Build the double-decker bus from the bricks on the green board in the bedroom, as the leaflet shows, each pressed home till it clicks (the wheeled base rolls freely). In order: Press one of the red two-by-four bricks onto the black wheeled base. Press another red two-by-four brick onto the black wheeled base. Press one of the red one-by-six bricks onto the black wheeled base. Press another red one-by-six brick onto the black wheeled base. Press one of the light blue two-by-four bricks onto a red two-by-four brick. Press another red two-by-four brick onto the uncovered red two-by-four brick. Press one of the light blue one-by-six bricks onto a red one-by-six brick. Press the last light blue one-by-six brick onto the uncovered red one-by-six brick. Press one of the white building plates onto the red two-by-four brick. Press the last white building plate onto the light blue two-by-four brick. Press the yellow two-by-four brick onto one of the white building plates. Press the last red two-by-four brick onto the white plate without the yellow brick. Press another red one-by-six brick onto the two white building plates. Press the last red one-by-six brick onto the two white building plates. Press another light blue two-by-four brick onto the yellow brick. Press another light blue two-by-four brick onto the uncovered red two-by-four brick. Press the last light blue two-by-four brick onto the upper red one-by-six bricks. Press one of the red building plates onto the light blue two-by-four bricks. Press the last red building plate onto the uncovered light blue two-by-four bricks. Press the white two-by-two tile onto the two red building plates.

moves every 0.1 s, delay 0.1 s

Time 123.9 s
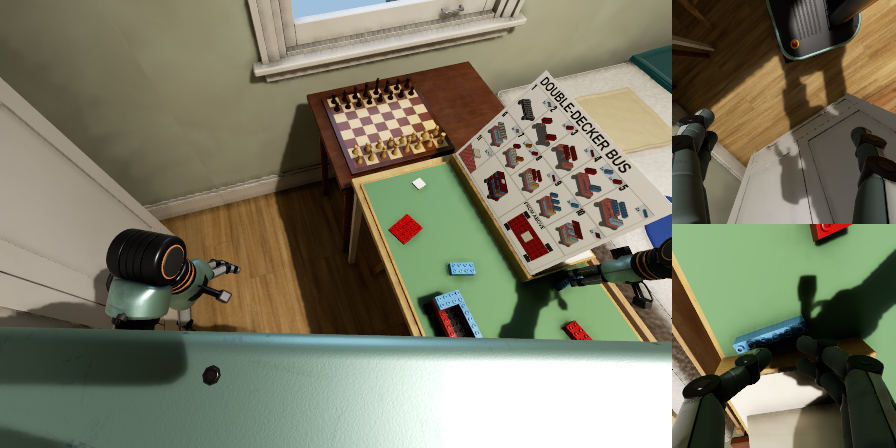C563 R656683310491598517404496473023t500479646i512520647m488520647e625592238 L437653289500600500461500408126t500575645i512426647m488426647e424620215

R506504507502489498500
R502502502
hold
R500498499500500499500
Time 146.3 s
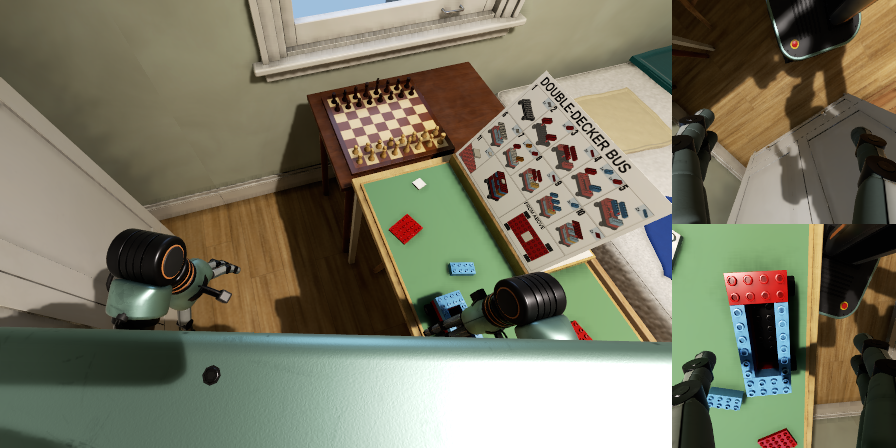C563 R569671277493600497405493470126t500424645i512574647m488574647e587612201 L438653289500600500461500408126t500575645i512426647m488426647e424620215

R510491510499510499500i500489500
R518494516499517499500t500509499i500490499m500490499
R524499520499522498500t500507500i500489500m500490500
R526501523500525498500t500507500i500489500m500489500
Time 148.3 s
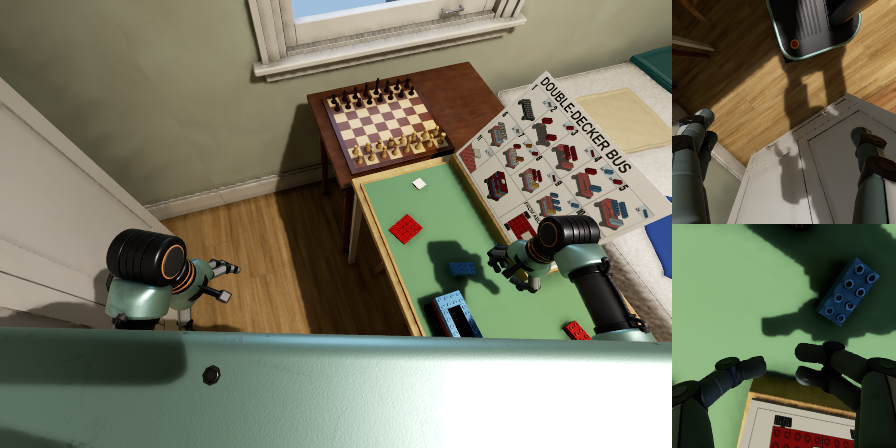C563 R607684311500600500443500582023t500477630i512517631m488517631e606612233 L438653289500600500461500408126t500575645i512426647m488426647e424620215

Rt500500499i500499500m500499500
Rt500502500i500499500m500501500 B496500498
Rt500501499i500498499m500498499 B485499493
Rt500502500i500501500m500501500 B469498485
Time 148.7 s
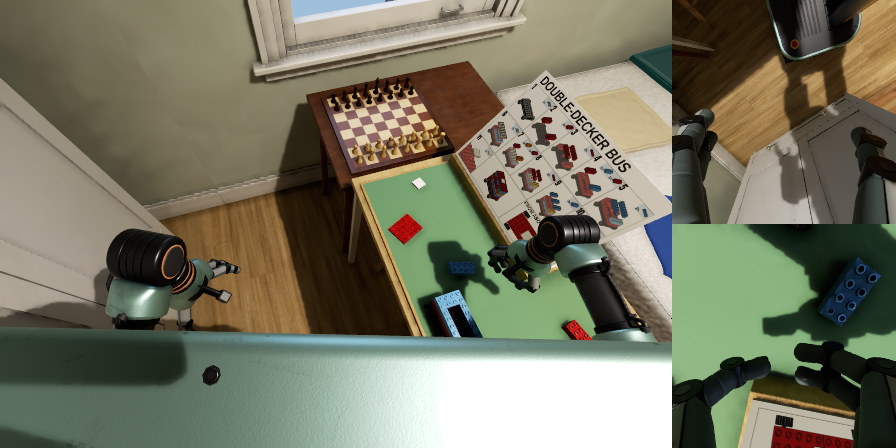C563 R607684311500600499443500582019t500480630i512516631m488517631e606612233 L438653288500600500461500408126t500575645i512426647m488426647e424620214

Ri500501500 B454497477
Rm500501500 B445497472
B442497471
B444497471
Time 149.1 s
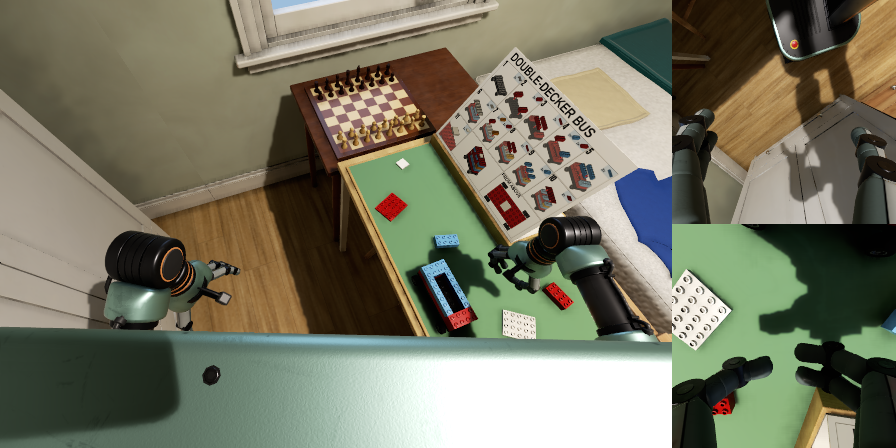C563 R607683310500600500443500582018t500482629i512517630m488517630e606611237 L437653288500600500461500408126t500575645i512426647m488426647e423620216

B453497476
B468498483
B485499492
R499501505
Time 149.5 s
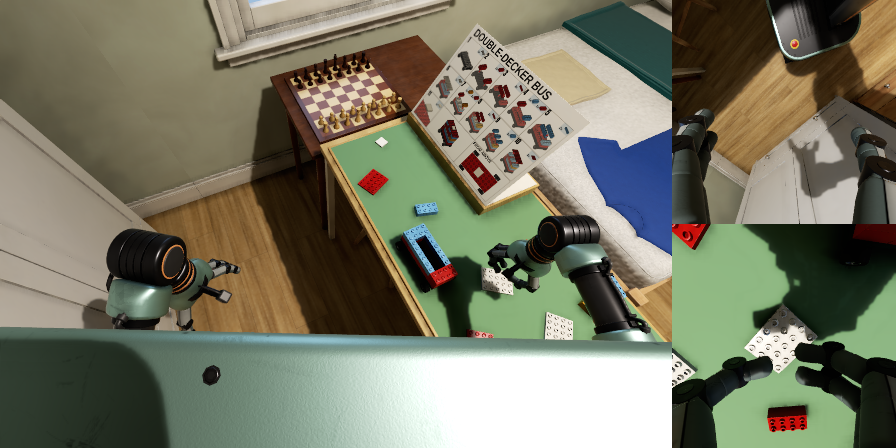C562 R607683312500600500443499582018t500482630i512517631m488517630e606612237 L437653290500600500461500408126t500575645i512426647m488426647e424620218

hold
hold
hold
hold
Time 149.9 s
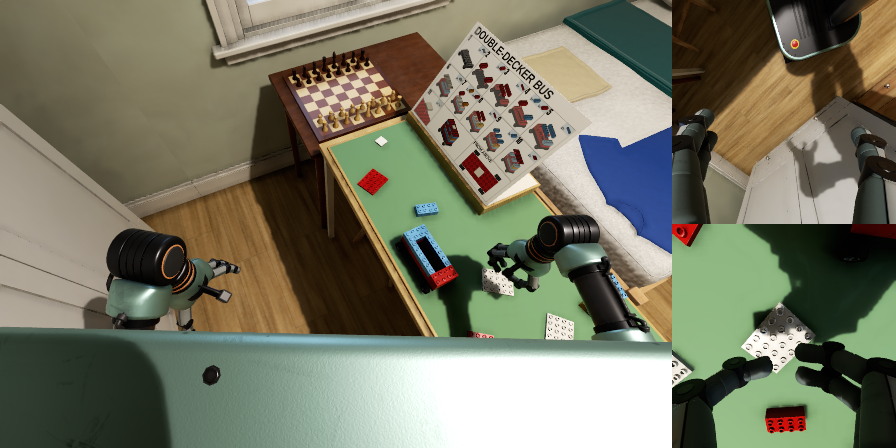C563 R607684311500600499443500582018t500482630i512517631m488517630e606612232 L438653288500600499461500408126t500575645i512426647m488426647e424620214

hold
hold
hold
hold
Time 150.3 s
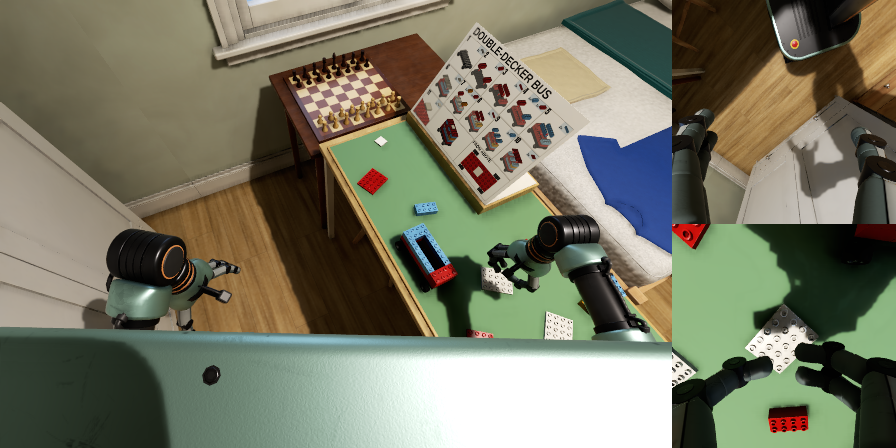C563 R607684311500600500443500582018t500482630i512517631m488517630e606612233 L437653289500600500461500408126t500575645i512426647m488426647e424620215

hold
R500510497
R501521496
R501527497
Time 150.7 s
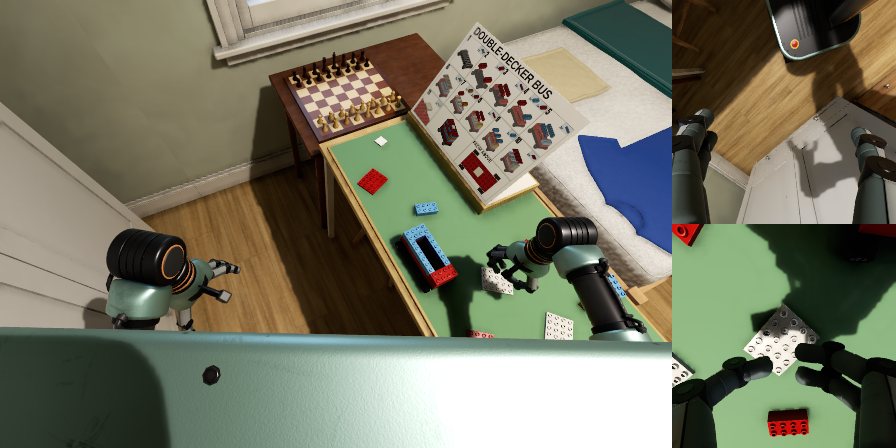C563 R607687311500600500443500582018t500482630i512517631m488517630e605612233 L438653289500600500461500408126t500575645i512426647m488426647e424620215

R501525499
R500519499
R500511499
R500506499
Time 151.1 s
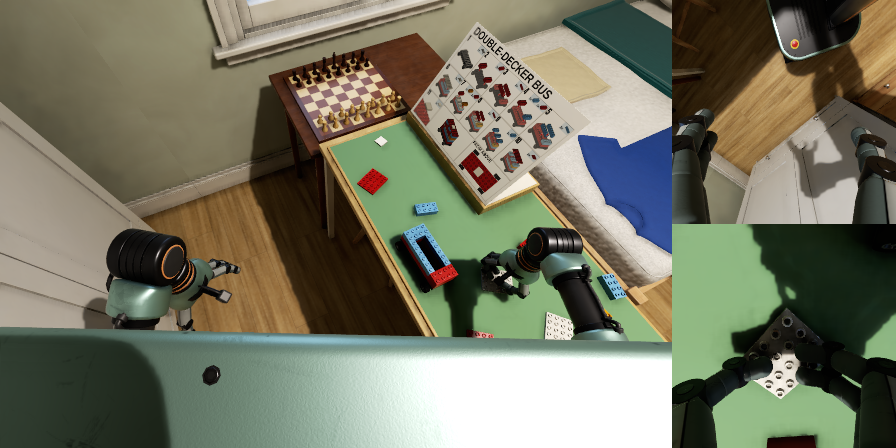C563 R608696310500600499443500582018t500482630i512517631m488517630e600616235 L438653289500600500461500408126t500575645i512426647m488426647e424620214

R499505499
hold
hold
Rm500500501
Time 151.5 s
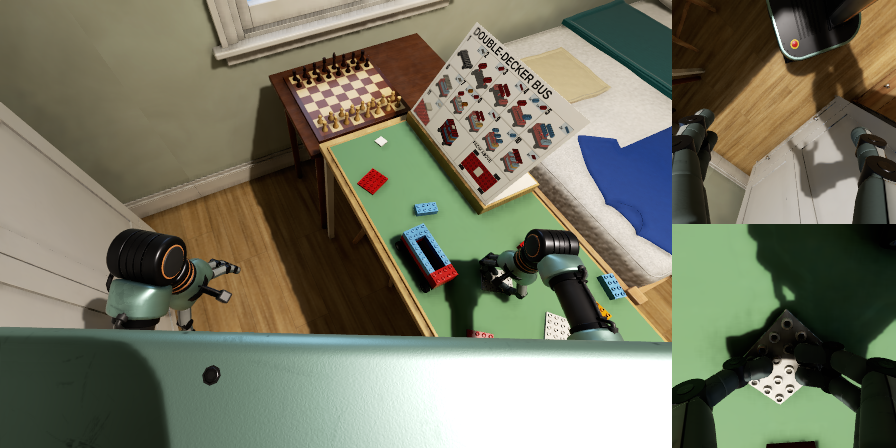C563 R608697311500600500443500582017t500482629i512516630m488517630e599616235 L438653289500600500461500408126t500575645i512426647m488426647e424620215

hold
Rt500504501i500497501m500497501
Rt500500501i500496501m500496501
R500502499m500496500
Ri500499500m500499500
Rt500503499i500499499m500499499
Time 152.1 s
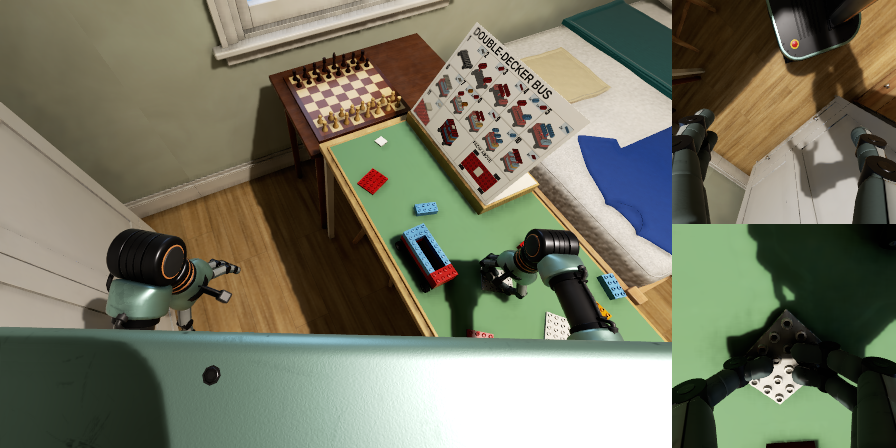C563 R608697311500600500443500582015t500482630i512514631m488514631e599616235 L438653289500600500461500408126t500575645i512426647m488426647e424620215

R500502498500500500500t500505498i500498499m500498499
Rt500506497i500498498
Ri500497499m500497499
R500501499
R500498499t500505498
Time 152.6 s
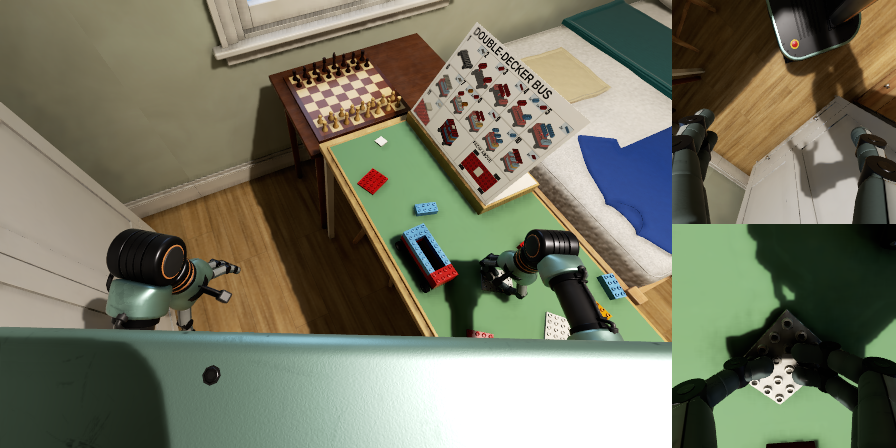C563 R608697311500600500443500582014t500483629i512514631m488514631e599616235 L438653289500600500461500408126t500575645i512426647m488426647e424620215

R500494499
R500488499
R500483499
R499487499
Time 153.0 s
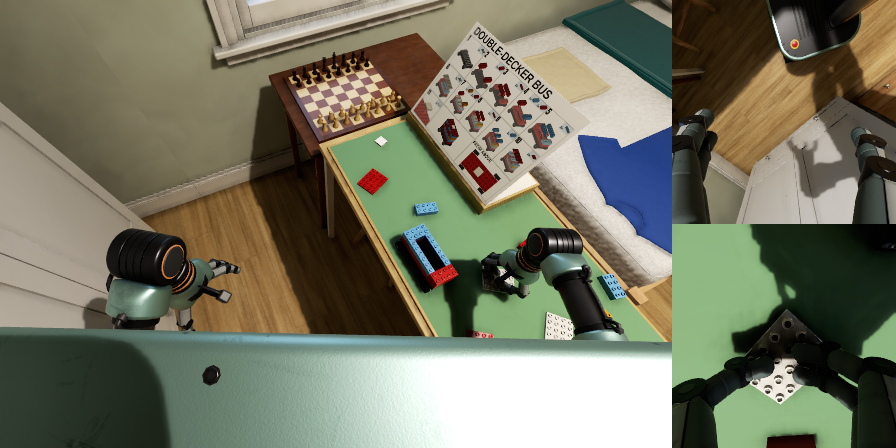C563 R608694310500600500443500582014t500483630i512515631m488515631e600615234 L437653288500600500461500408126t500575645i512426647m488426647e424620215

hold
hold
hold
R500495499
R499489499500499500500
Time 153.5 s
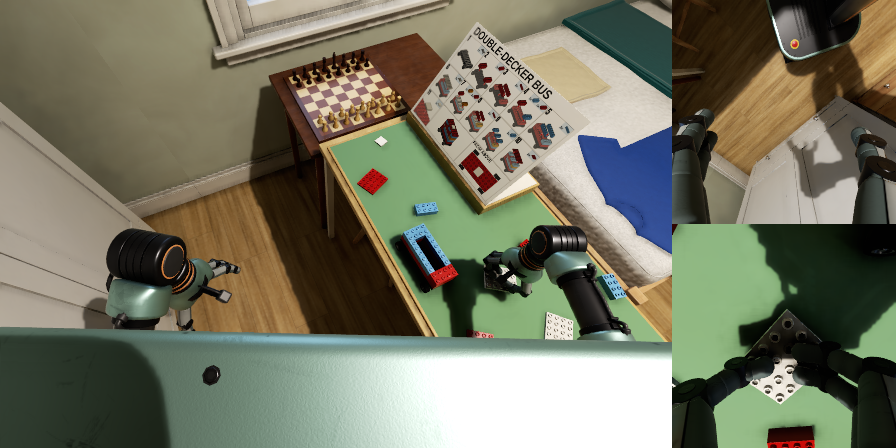C563 R608692310500600500443500582014t500483630i512515631m488515631e602614233 L438653289500600500461500408126t500575645i512426647m488426647e424620215

R498481499500497500500
R495476500500494500500
R492473500500488500500
R488471501500482500500
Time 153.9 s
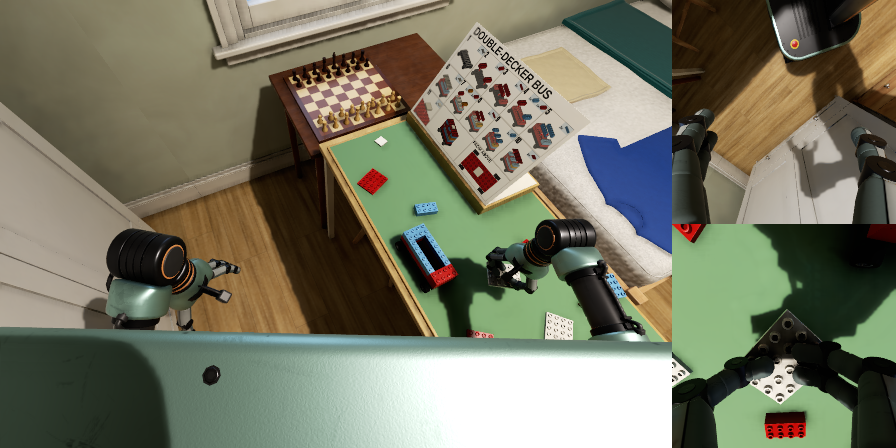C563 R606684311500600500438500579014t500483630i512515631m488515631e605612233 L437653289500600500461500408126t500575645i512426647m488426647e424620215

R485474501500478500500
R483478502500475500500
R481484502500473500500
R481487502500472500500
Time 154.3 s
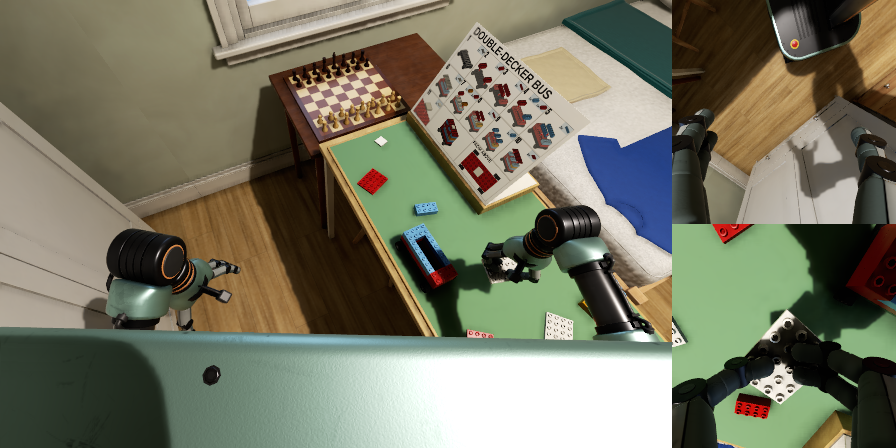C563 R599674312500600500413500550014t500483630i512515631m488515631e605612232 L437653289500600500461500408126t500575645i512426647m488426647e424620215

R481489502500472500500
R481491502500471500500
R480493502499470500500
R480494502500470500500
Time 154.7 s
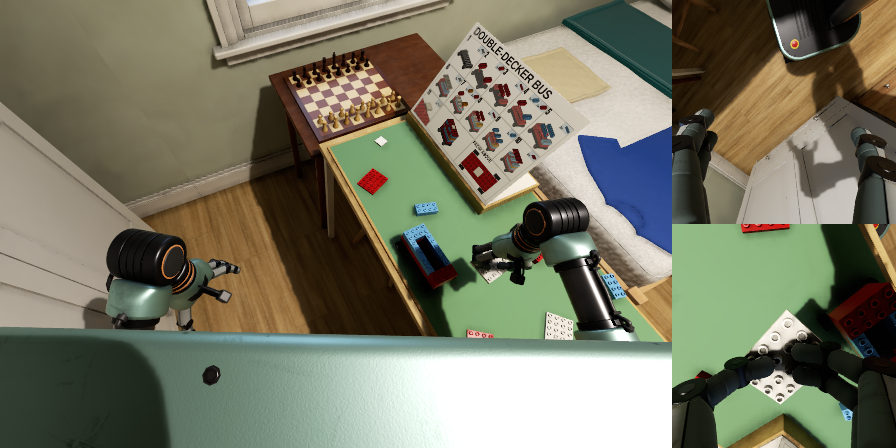C563 R592671313500600500401500511014t500483630i512515631m488515631e599616234 L438653289500600500461500408126t500575645i512426647m488426647e424620215

R481495502500471500500
R481496502500471500500
R480497502500471500500
R480498502500470500500
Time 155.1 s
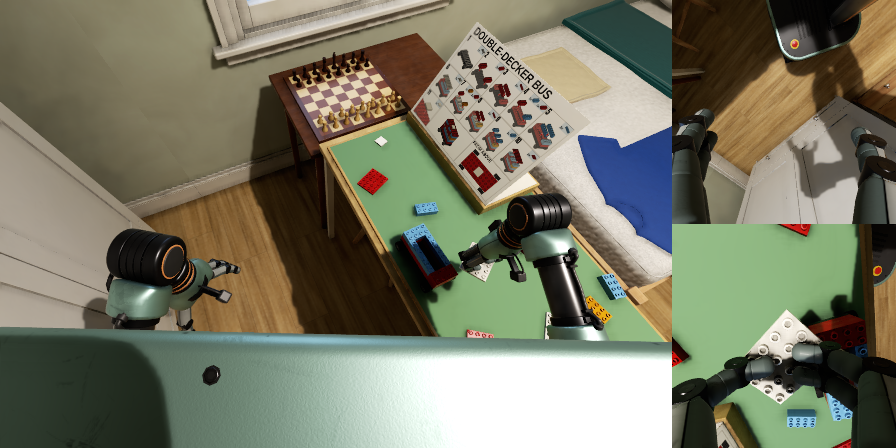C563 R585669314500600500403500475014t500483630i512515631m488515631e593619235 L438653289500600500461500408126t500575645i512426647m488426647e424620215

R481499501500471500500
R481499501500471500500
R481500502500470500500
R481501502500470500500i500496498m500496498
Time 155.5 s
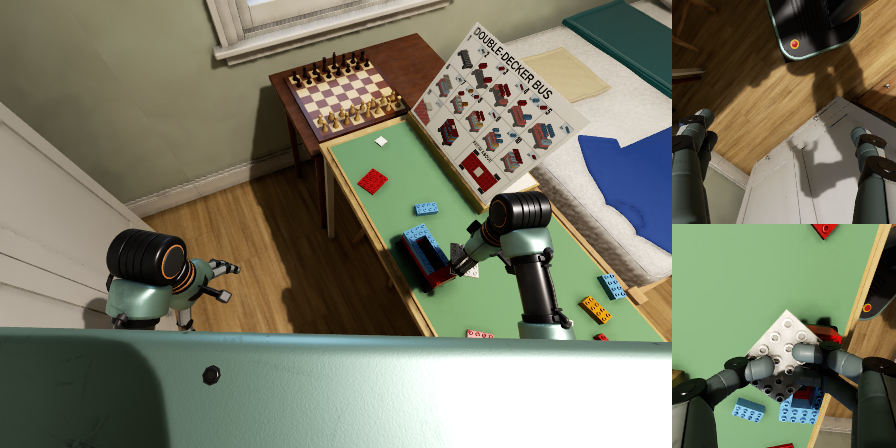C563 R577669315500600500422500438014t500483630i512515631m488515631e582623236 L438653289500600500461500408126t500575645i512426647m488426647e424620215

R481503502500472500500
R482504501500473500500
R485505501500477500500
R488506501500482500500
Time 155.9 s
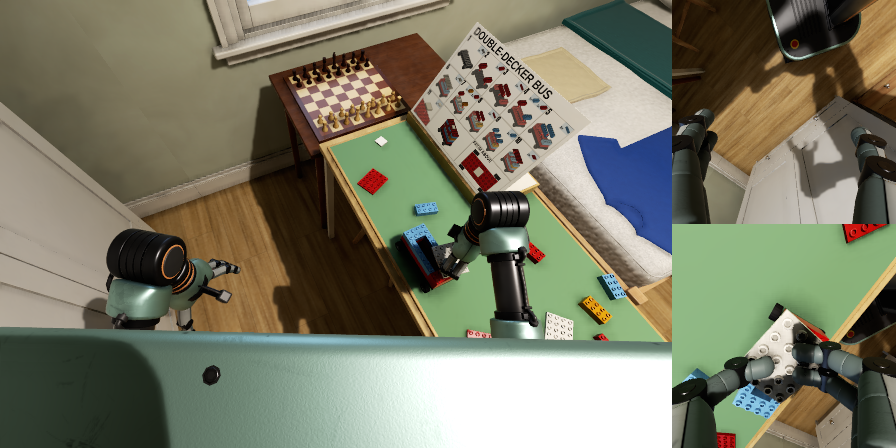C563 R569671316500600499455499410014t500483630i512515631m488515631e570626238 L438653289500600500461500408126t500575645i512426647m488426647e424620215

R493506500500489500500
R497506499500494500500
R499504499500497500500
hold
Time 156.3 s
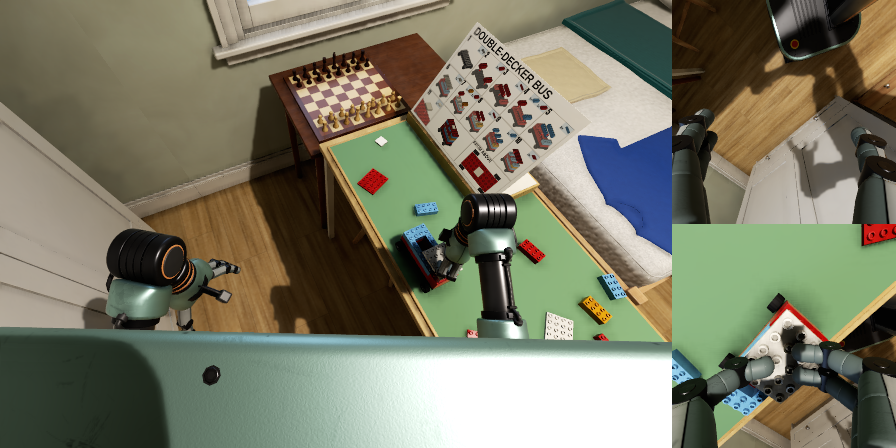C563 R567674316500600499466499406014t500483630i512515631m488515631e566626238 L438653289500600500461500408126t500575645i512426647m488426647e424620215

hold
R500499499
hold
hold
R500499498
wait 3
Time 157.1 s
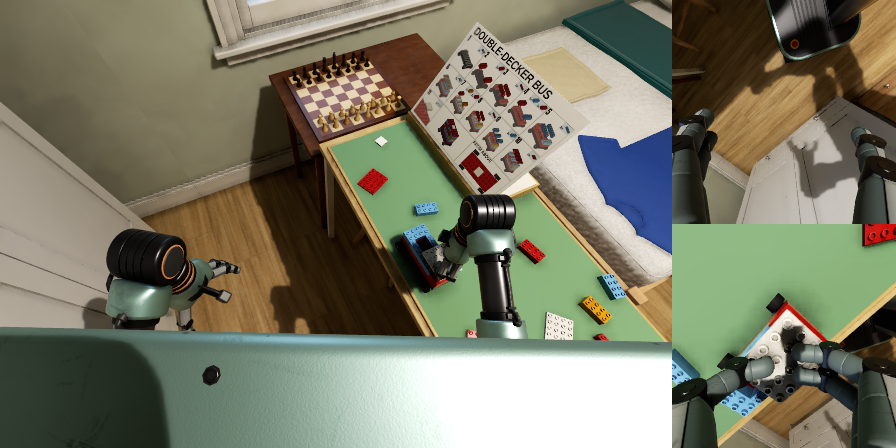C563 R567674316500600499466499406014t500483630i512515631m488515631e566626238 L438653289500600500461500408126t500575645i512426647m488426647e424620215

R501505498
R501510497501500500500
R500510496
R500506498
hold
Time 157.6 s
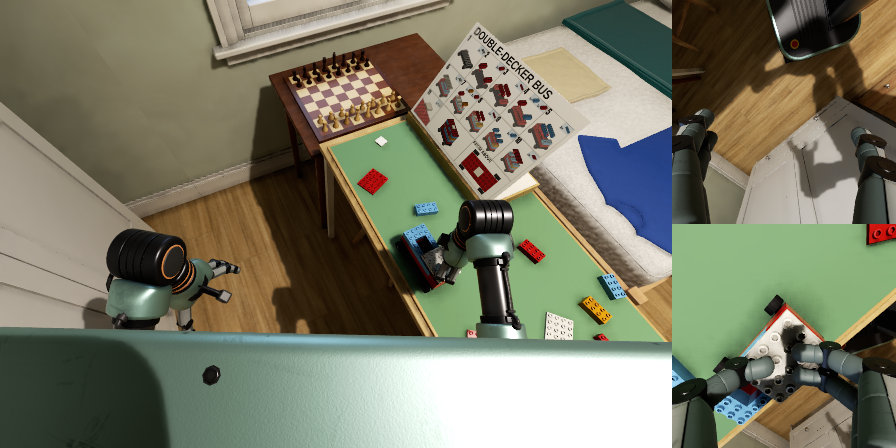C563 R567677315500600500466500406014t500483630i512515631m488515631e566626236 L438653289500600500461500408126t500575645i512426647m488426647e424620215

hold
hold
R500500500
R500501500
R500502500
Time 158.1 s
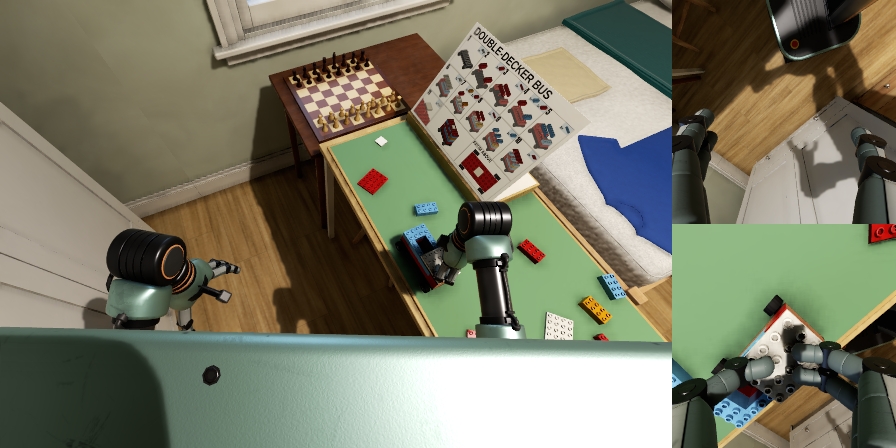C563 R567678315500600500466500406014t500483630i512515631m488515631e566626236 L438653289500600500461500408126t500575645i512426647m488426647e424620215

R500502499
R500502499
R500502499
R500502499
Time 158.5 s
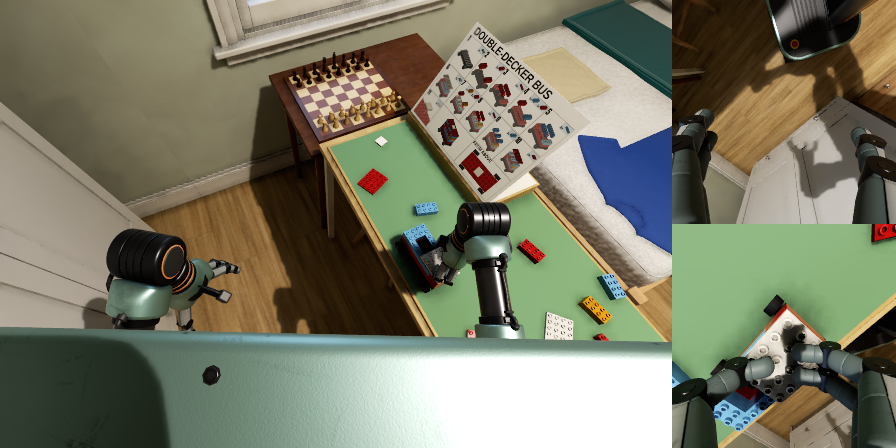C563 R567679315500600500466500406014t500483630i512515631m488515631e566626236 L438653289500600500461500408126t500575645i512426647m488426647e424620215

hold
hold
R500505499
R500509499
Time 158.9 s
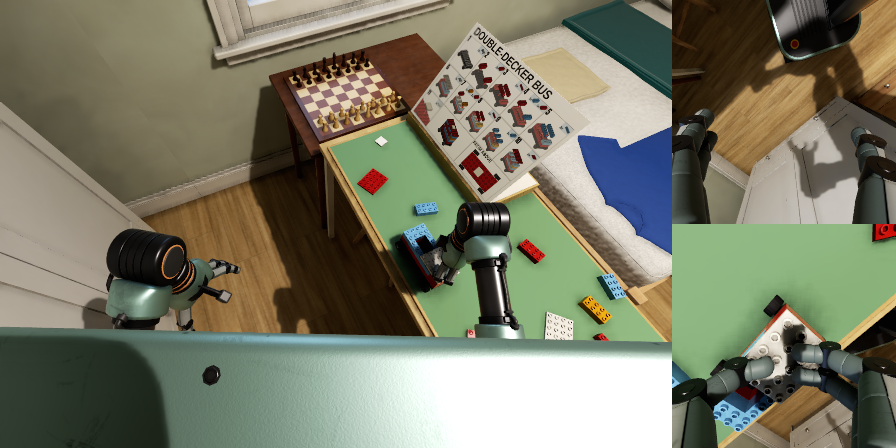C563 R567679316500600500466500406014t500483630i512515631m488515631e566626236 L438653289500600500461500408126t500575645i512426647m488426647e424620215

R501512498
R501515498
R501517497
R501520497
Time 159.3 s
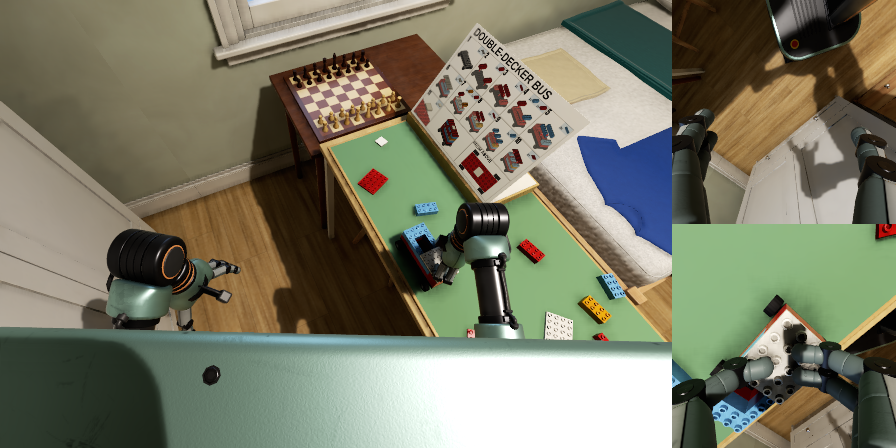C562 R567679317500600501466501406015t500482629i512514629m488514629e567626238 L438653289500600500461500408126t500575645i512426647m488426647e425620216

R502522497
R502521497
R502522496
hold
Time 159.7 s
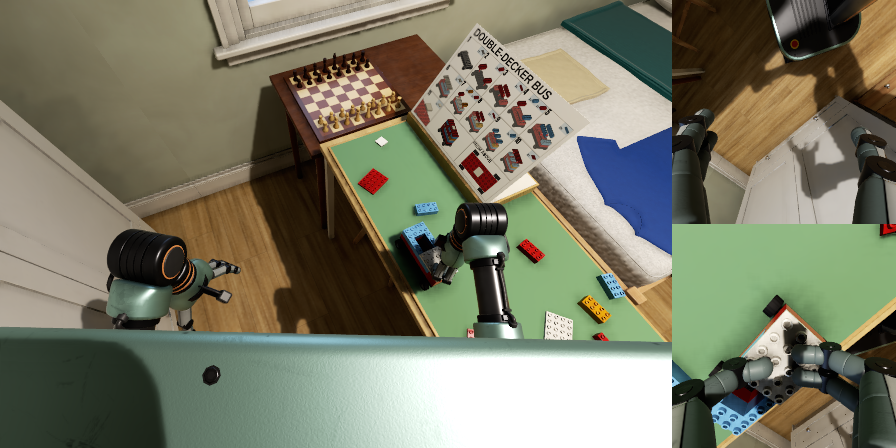C562 R567680318500600501466501406015t500482628i512514628m488514629e567626239 L438653289500600500461500408126t500575645i512426647m488426647e426620216

hold
hold
R503517496
R503512495
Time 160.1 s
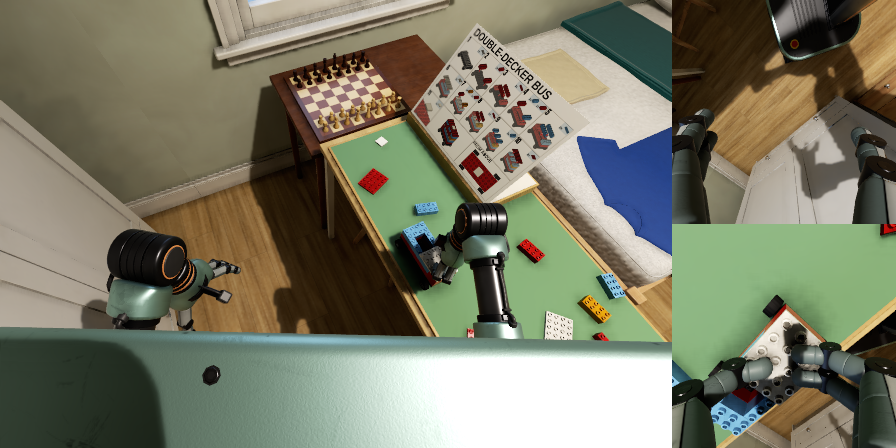C562 R567680318500600501466501406015t500482628i512514628m488514628e567626239 L438653289500600500461500408126t500575645i512426647m488426647e426620216

R502507496
R502504497
R501503498
hold
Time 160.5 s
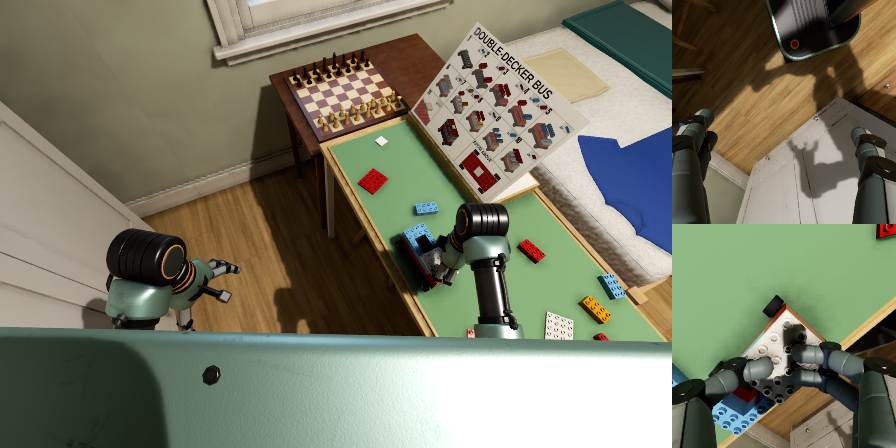C563 R567680316500600500466500406015t500483629i512514630m488514630e566626236 L438653289500600500461500408126t500575645i512426647m488426647e425620215

hold
R501502498t500504498i500497499m500497499
R501500498t500501500i500499500m500499500
Rt500499500i500501500m500501500
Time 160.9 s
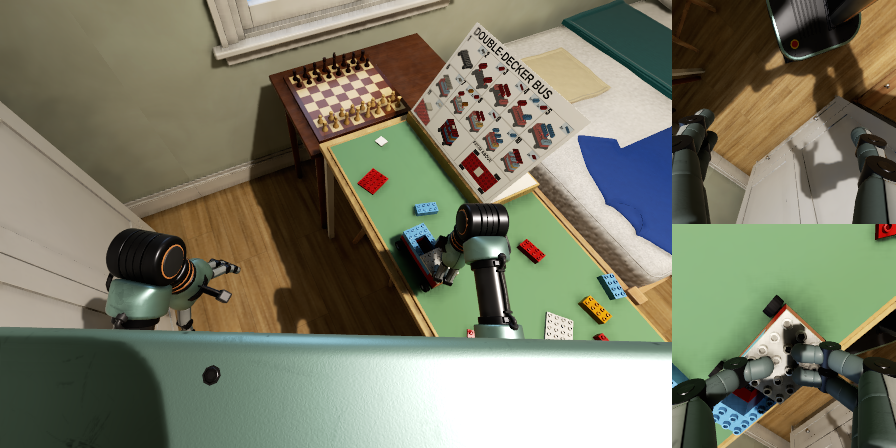C563 R567680316500600500466500406015t500483629i512514630m488514630e566626236 L438653289500600500461500408126t500575645i512426647m488426647e425620215

R500499499i500502500m500502500
R501492499
R505485497500501500500t500499500i500501500m500501500
R519485490500506500500i500501500m500501500
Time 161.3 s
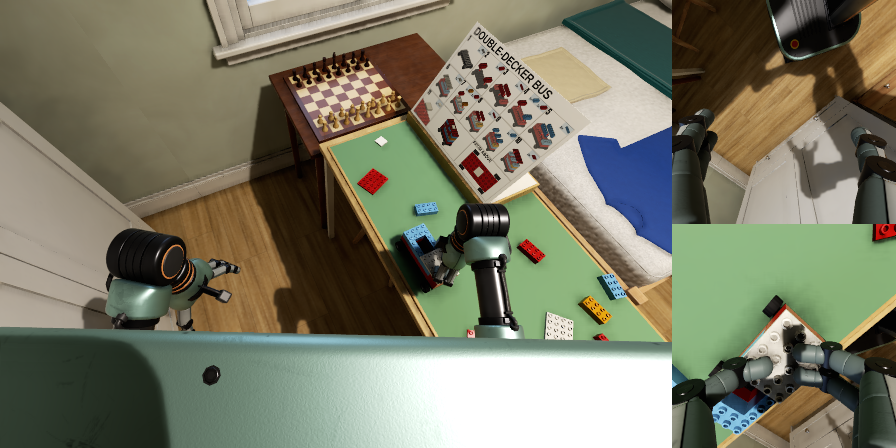C563 R567679315500600500466500406017t500482629i512516630m488516630e566626236 L438653289500600500461500408126t500575645i512426647m488426647e424620215

R534490482500511500500
R543497477500513500500
R547502475500514500500
R545506475500514501500
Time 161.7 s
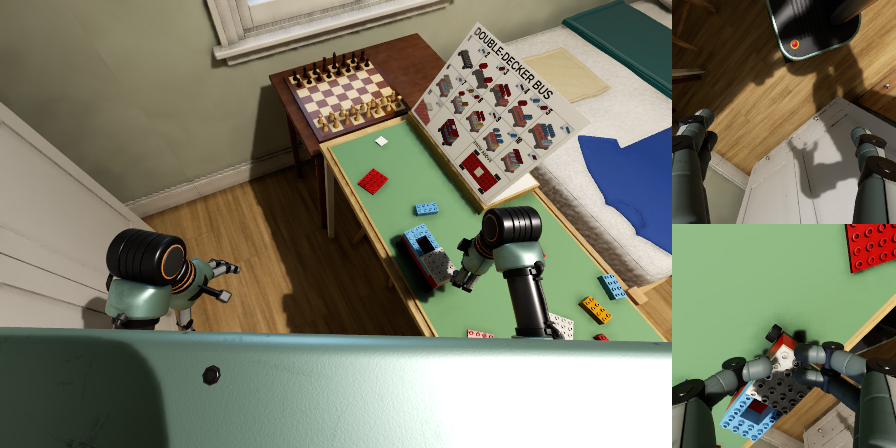C563 R579674309501600500454500411018t500482629i512516630m488516630e583623230 L438653289500600500461500408126t500575645i512426647m488426647e424620215

R545507475500515501500
R545508476500515500500
R545509476500514500500
R544510476500514500500
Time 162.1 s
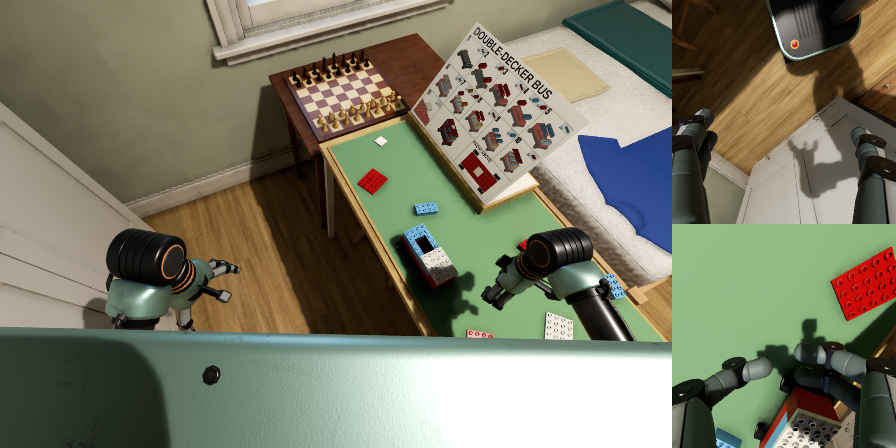C563 R597677299500600500437500422018t500481629i512517630m488517630e609608222 L438653289500600500461500408126t500575645i512426647m488426647e424620215

R545510475500514500500
R544511476500514500500
R545511476500514500500
R544513477501514500500
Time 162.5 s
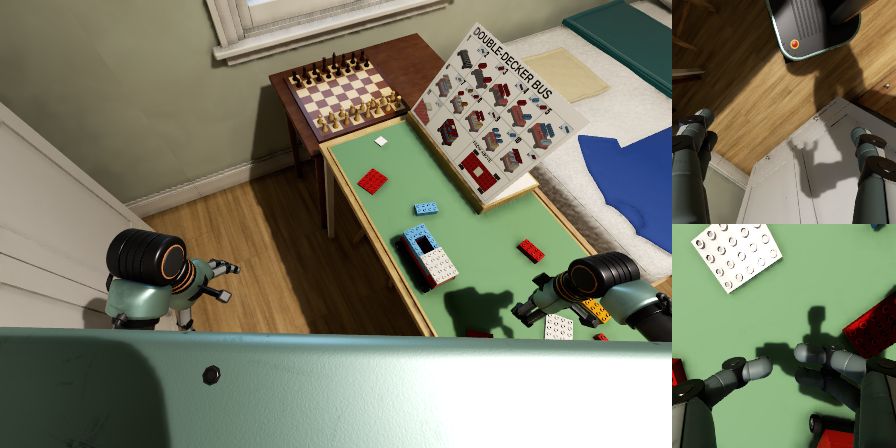C563 R616682290500600499423500436018t500481629i512517630m488517630e625589219 L437653289500600500461500408126t500575645i512426647m488426647e424620215

R543514477501514500500
R539515479500513500500
R533514482500511500500
R522513488500507500500
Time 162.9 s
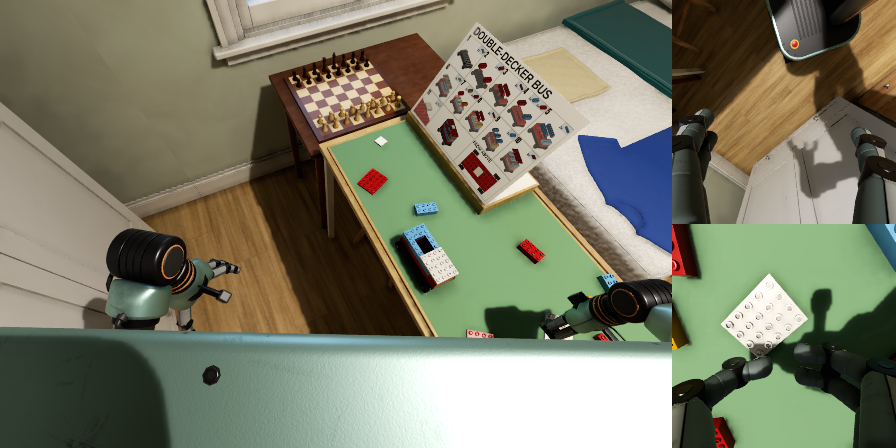C563 R635689280500600500411500455018t500481629i512517630m488517630e631578219 L437653289500600500461500408126t500575645i512426647m488426647e424620215

R512510492500504499500
R504506497
hold
R499499500
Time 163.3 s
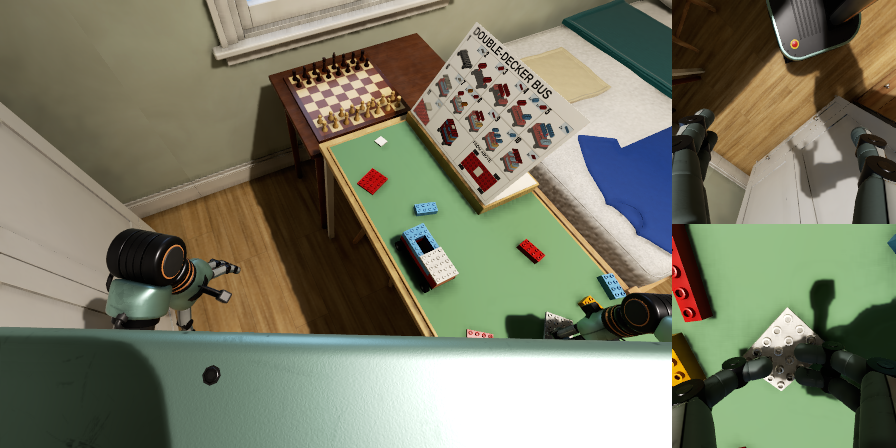C563 R640692277500600500409500460018t500481629i512517630m488517630e629581219 L437653289500600500461500408126t500575645i512426647m488426647e424620215

hold
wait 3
R498499500
hold
hold
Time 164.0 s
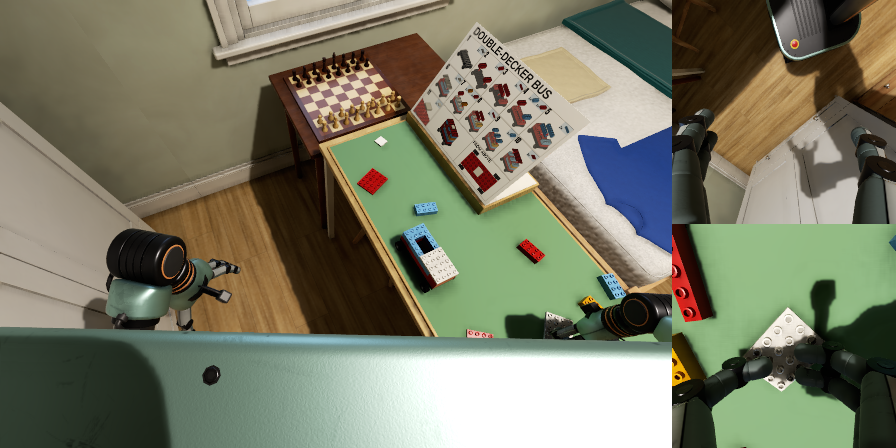C563 R640692277500600500409500459018t500481629i512517630m488517630e629581219 L437653289500600500461500408126t500575645i512426647m488426647e424620215

hold
R500504500
R500508500
R499509499
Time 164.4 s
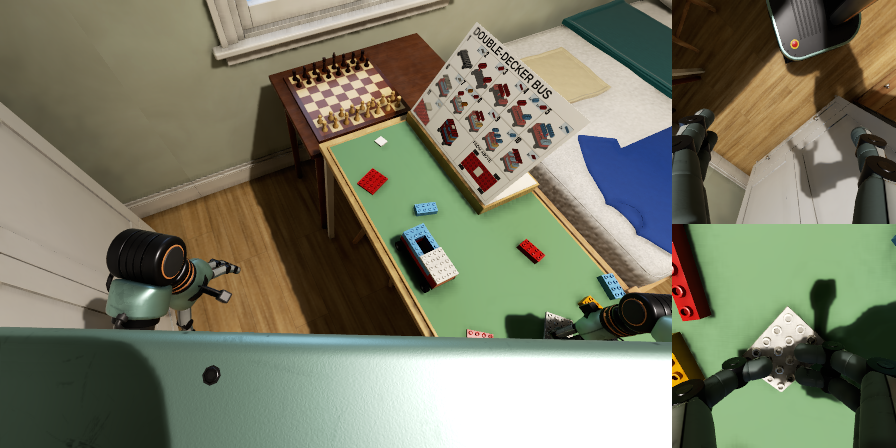C563 R640694277500600500409500459018t500481629i512517630m488517630e629582218 L437653289500600500461500408126t500575645i512426647m488426647e424620215

R499507499
R499506499
R499505500
R499503500
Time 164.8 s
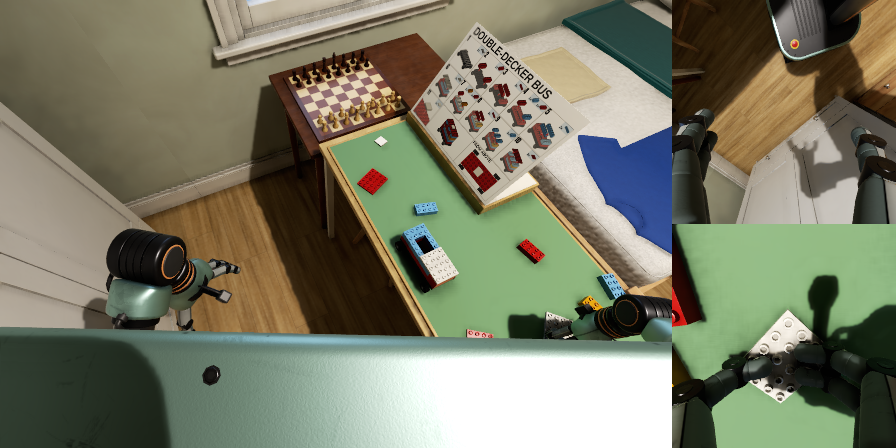C563 R640697277500600500409500459018t500481629i512517630m488517630e626587218 L437653289500600500461500408126t500575645i512426647m488426647e424620215

hold
Rt500500501i500501501m500501501
hold
Rt500504501i500497501m500497501
Rt500505501i500496501m500496501
Ri500496500m500496500
Rt500500499i500499500m500499500
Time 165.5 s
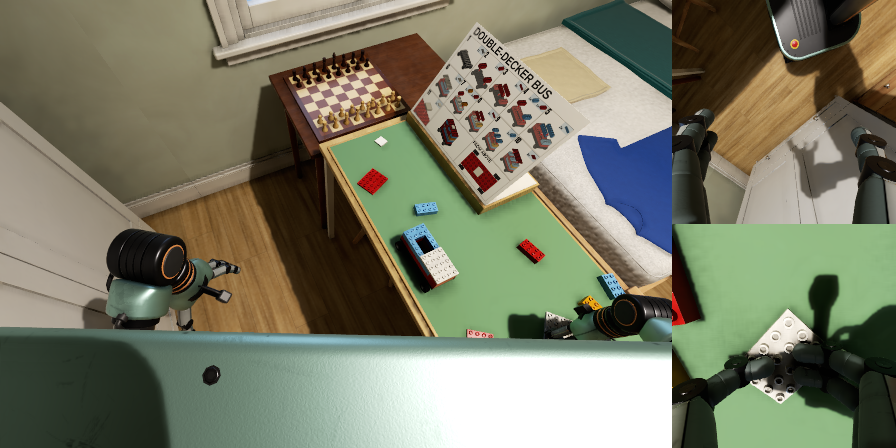C563 R640697277500600500409500459014t500484630i512515631m488515631e625588218 L438653289500600500461500408126t500575645i512426647m488426647e424620215

Rt500502498i500498498m500498498
Rt500504497i500496498m500496498
Ri500497498m500497498
Rt500505498
R500500499
R500498499
R500494499
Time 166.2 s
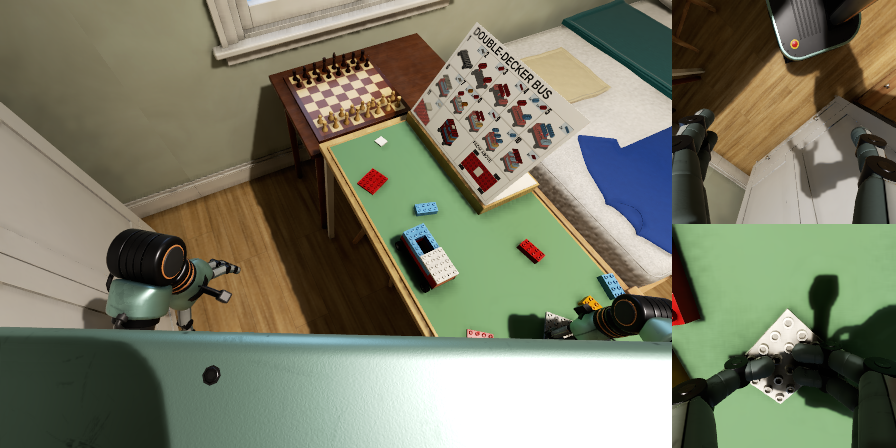C563 R640697277500600500409500459014t500483630i512515630m488515630e625588218 L438653289500600500461500408126t500575645i512426647m488426647e424620215

R500487499
R499483500
R499487500
hold
